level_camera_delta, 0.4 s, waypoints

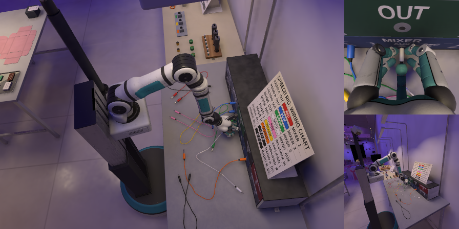R 208 1325 705, 62 78 5, -58 50 -64, 29, tips 0 -25 147, 24 -8 147, 13 19 147, 12 -17 93, -22 -7 147. Base. Camera 2225, -11 84 53, 99 13 0

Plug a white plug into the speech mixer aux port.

R486506499500501494499i500500501m500500500r500500500l500500500 B500500500
